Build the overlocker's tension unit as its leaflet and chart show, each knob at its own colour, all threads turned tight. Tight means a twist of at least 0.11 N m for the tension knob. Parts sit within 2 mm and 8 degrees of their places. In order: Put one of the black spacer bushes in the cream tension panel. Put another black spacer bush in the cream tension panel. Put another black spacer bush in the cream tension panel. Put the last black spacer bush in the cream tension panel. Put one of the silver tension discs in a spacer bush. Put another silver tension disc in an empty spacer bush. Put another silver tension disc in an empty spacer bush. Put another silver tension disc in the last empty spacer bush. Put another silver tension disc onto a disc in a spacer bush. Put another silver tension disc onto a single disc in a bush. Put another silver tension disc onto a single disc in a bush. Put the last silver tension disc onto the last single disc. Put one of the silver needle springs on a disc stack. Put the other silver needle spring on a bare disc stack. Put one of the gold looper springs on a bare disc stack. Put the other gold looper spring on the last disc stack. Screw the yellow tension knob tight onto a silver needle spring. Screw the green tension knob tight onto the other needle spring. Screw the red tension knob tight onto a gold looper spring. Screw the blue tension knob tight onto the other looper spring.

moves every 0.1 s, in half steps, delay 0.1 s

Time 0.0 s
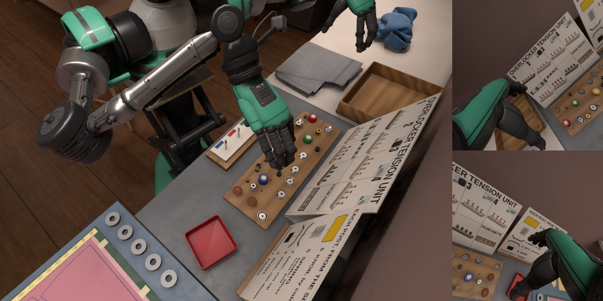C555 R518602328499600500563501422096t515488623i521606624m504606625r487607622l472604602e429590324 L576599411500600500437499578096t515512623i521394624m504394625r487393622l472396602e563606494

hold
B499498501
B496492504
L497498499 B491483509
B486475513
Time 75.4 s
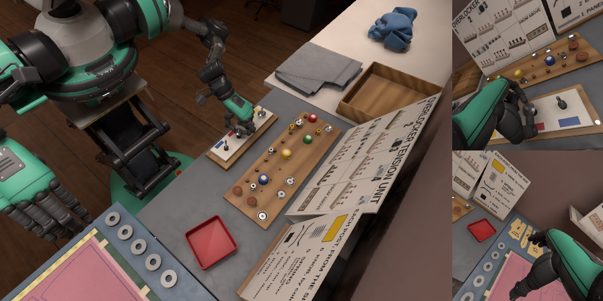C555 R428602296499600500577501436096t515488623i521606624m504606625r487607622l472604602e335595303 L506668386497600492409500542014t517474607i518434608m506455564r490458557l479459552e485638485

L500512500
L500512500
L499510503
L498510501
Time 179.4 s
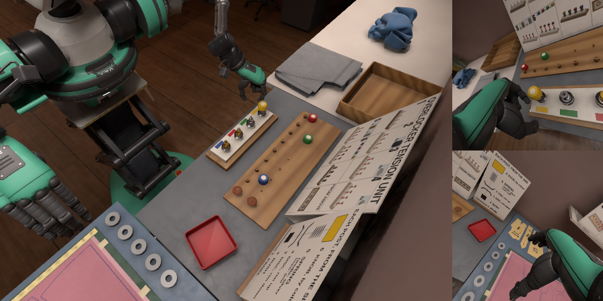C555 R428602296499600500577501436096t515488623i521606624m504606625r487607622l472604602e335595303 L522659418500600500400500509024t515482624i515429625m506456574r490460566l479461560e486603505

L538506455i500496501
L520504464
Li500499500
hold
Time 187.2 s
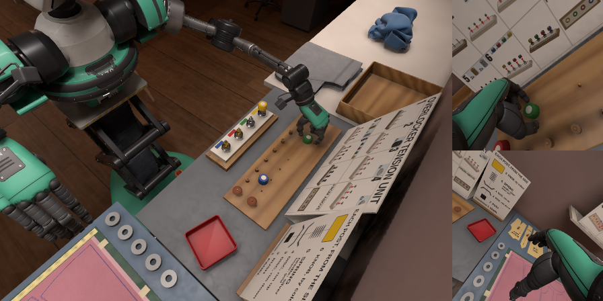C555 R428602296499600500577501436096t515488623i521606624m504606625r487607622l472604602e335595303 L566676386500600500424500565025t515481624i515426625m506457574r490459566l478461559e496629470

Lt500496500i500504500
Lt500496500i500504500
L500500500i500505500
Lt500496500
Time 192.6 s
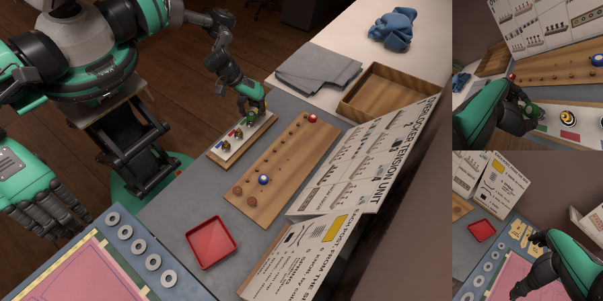C555 R428602296499600500577501436096t515488623i521606624m504606625r487607622l472604602e335595303 L516658398500600500400500509018t515476624i516431625m507455563r490458556l478459551e492628485

L485496506t500504500i500497500
L478500494t500505500i500495500m500501505r500502503l501500501
L472500474i500497499m500502507r500501506l501502505
L464500476i500501499m500501507r500501505l501501504
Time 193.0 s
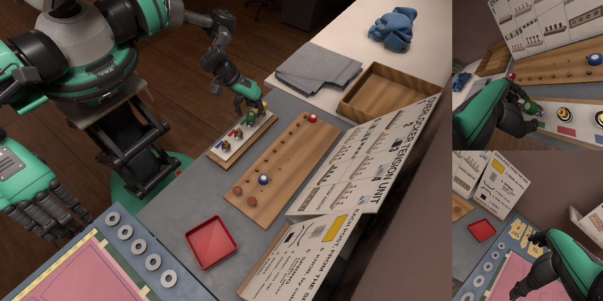C555 R428602296499600500577501436096t515488623i521606624m504606625r487607622l472604602e335595303 L513658397500600500400500509027t515481624i515419626m507457567r490460559l478460553e492630482

L457500489m500500506
L458500513i500508500r500500502l500500502
L467500537i499510500m500499503r500500502
L492500551i498507499r500500502
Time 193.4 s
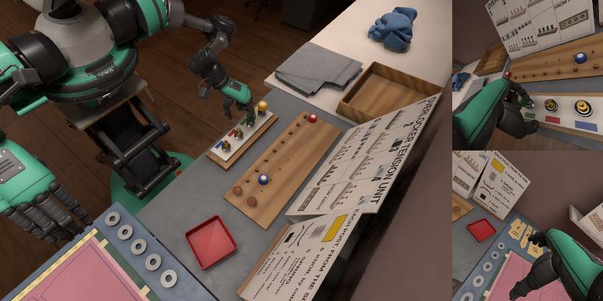C555 R428602296499600501577501436096t515488623i521606624m504606625r487607622l472604602e335595303 L504657399500600500401500510025t515482624i516428625m507456574r490460563l478461557e491631483

L516500550i498501500r500500502l501500502
L534502531i498498500r500500502
L544502508i498498500r500500502
L539500484i500498500l500500501
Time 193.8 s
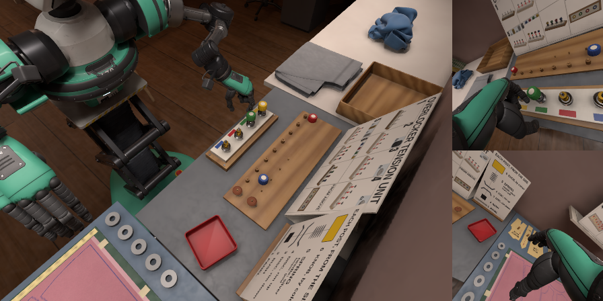C555 R428602296499600500577501436096t515488623i521606624m504606625r487607622l472604602e335595303 L512658404500600500400500509025t515481624i514427625m507456574r490460565l479461559e490625491

L528498467i501497501
L506498457
L484500455
L466500470
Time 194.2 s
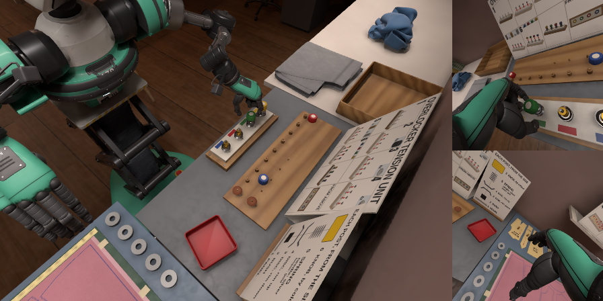C555 R428602296499600500577501436096t515488623i521606624m504606625r487607622l472604602e335595303 L512658396500600500400500509028t515481624i515420626m507456574r490460566l479461559e491631482

L453500491i501506499e501508487
L457500515
L467500537i499509499
L492500549i499505499
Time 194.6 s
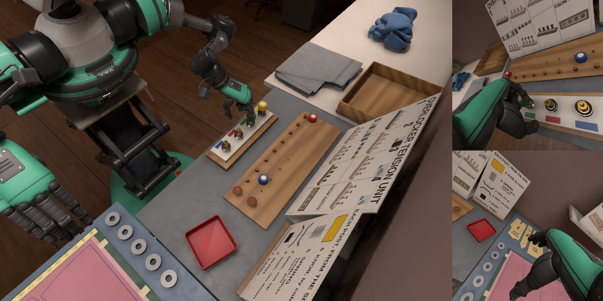C555 R428602296499600501577501436096t515488623i521606624m504606625r487607622l472604602e335595303 L505658398500600500401500510025t515482624i517428625m507456574r490460566l479461559e491631483

L515500548i498500500
L532500532i498498500
L542500509i498496501
L537500485i500497501
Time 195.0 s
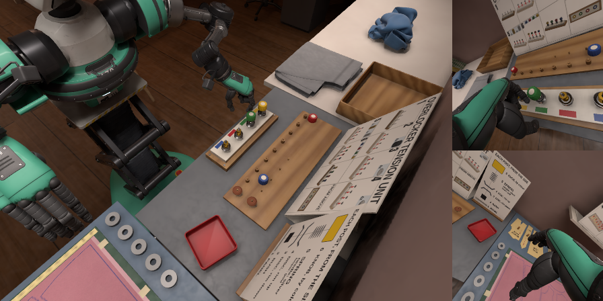C555 R428602296499600500577501436096t515488623i521606624m504606625r487607622l472604602e335595303 L512658404500600500400500509025t515481624i514427625m507456574r490460566l479461559e490625492

L525500466i500497501
L506500457i501498500
L484500455
L466500470
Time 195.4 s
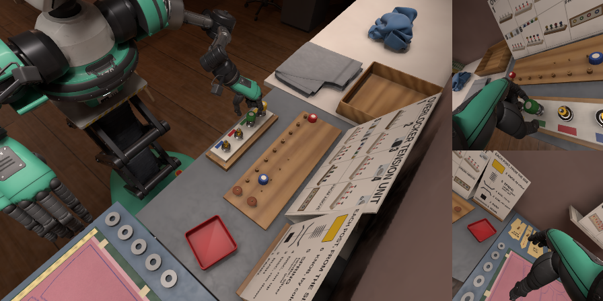C555 R428602296499600500577501436096t515488623i521606624m504606625r487607622l472604602e335595303 L512658396500600500400500509029t515481624i515420626m507456574r490460566l479461559e491631482

L455500490i501506499
L457500515i501508499
L466500538i500510499
L490500549
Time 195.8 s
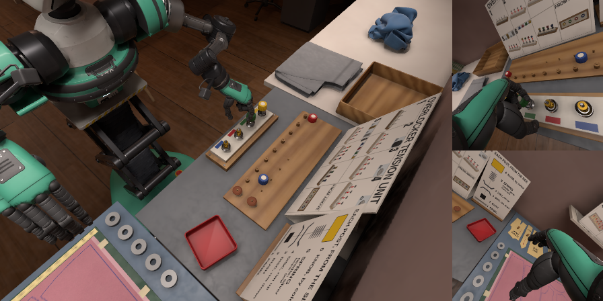C555 R428602296499600501577501436096t515488623i521606624m504606625r487607622l472604602e335595303 L505658398500600500401500510024t515482624i517428625m507456574r490460566l479461559e490631483

L513500549i498500500e495458556
L532502532i498498501
L542500509i499497501
L537498485i500497500
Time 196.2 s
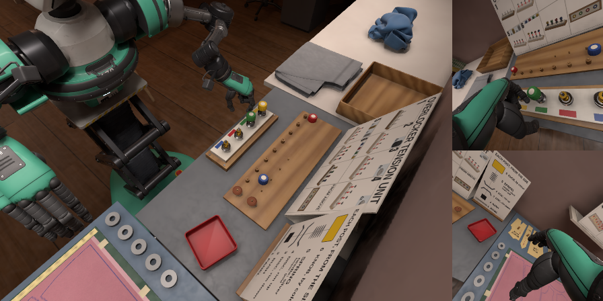C555 R428602296499600500577501436096t515488623i521606624m504606625r487607622l472604602e335595303 L511658405500600500400500509025t515482624i515428625m507456574r490460566l479461559e490625492

L525498466i500497500
L506500457
L484500455
L466500469i501503500
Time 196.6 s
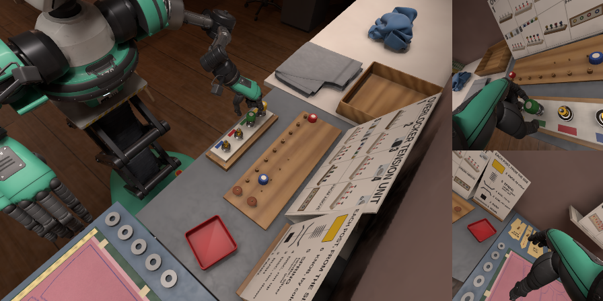C555 R428602296499600500577501436096t515488623i521606624m504606625r487607622l472604602e335595303 L513658397500600500400500509028t515481624i514420626m507456574r490460566l479461559e491630482

L452500489i501506500
L457500515i501508500
L466502538i500509499
L490502549i499506499
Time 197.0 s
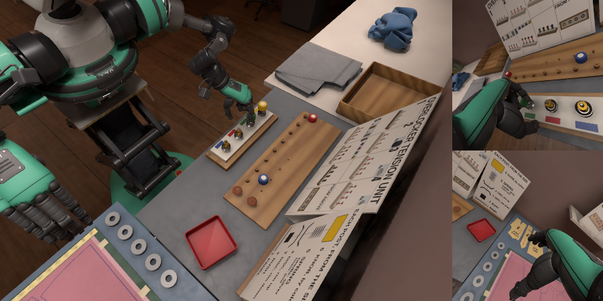C555 R428602296499600501577501436096t515488623i521606624m504606625r487607622l472604602e335595303 L505658398501600500401501510025t515482624i517428625m507456574r490460566l479461559e490631483

L513502549i498501500
L532502532i498498500
L542500509i498497500
L537500485i500497500
